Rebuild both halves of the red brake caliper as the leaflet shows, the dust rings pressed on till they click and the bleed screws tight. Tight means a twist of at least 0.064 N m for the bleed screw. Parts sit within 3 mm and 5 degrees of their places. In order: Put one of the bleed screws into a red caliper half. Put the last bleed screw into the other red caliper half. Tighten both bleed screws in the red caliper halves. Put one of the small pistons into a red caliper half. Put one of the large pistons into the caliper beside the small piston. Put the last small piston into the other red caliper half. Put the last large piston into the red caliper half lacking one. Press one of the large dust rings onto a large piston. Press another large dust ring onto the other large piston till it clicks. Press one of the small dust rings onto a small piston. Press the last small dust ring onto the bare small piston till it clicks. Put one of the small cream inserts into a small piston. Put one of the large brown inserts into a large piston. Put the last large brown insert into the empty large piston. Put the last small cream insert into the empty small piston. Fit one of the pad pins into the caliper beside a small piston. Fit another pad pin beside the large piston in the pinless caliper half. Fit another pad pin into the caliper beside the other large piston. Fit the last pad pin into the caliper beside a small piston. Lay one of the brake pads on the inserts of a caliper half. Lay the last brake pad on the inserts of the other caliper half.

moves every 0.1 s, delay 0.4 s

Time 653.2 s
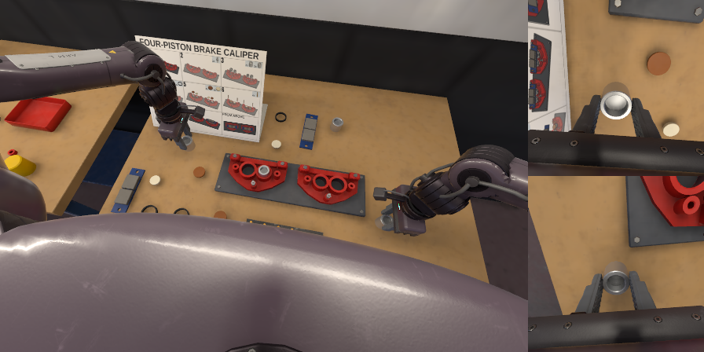C564 R587655289500600500518500598035e631551241 L436655356500600500482500402041e395551305

R463491530e474498543 L547495478
R462495531 L547497479
R463500531 L546499480e534505518
R470507525 L540502482e531504515
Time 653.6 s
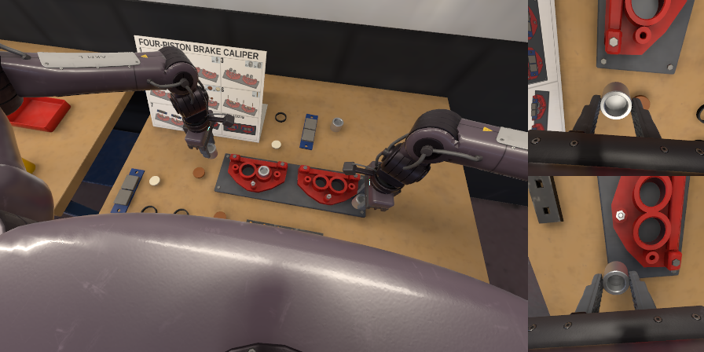C565 R568650304500600499518501598035e624550262 L459653345500600500482500402041e401552309

R478513517 L532504486
R486512510 L522503489
R492507505 L513501493
R497503501 L505501496
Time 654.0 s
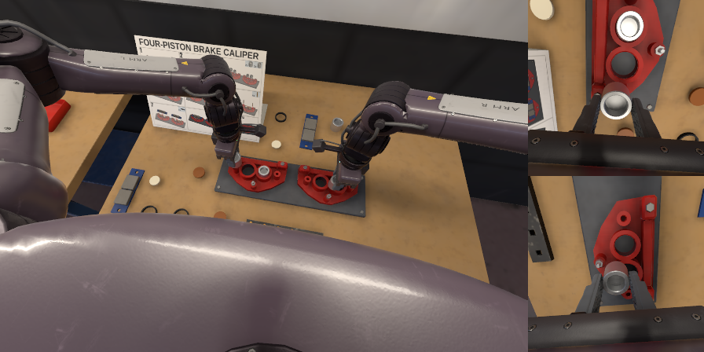C565 R554649316500600499518501598035e611551281 L477652338500600500482500402041e413553317

R499500500
hold
hold
hold
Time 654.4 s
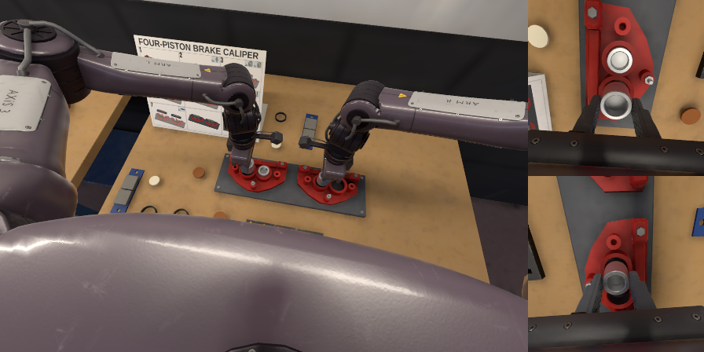C565 R547654322500600499518501598035e604554287 L488654333500600500482500402041e421555320

hold
R501499498 L499499499
hold
L499499499
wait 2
